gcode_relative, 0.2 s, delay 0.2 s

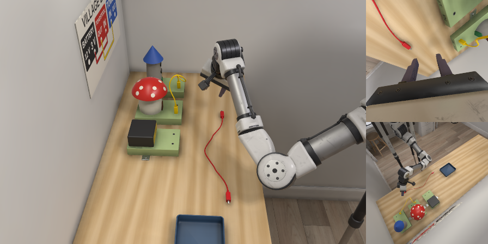R 710 -259 107, 16 -44 -88, 92 -26 30, 46. Base. Camera 654 736 763, 13 -77 -63, -99 -16 0

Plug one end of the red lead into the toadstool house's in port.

G91 G1 X-9.0 Y13.8 Z-6.3 A-5.3 B4.2 C4.5 S45.8
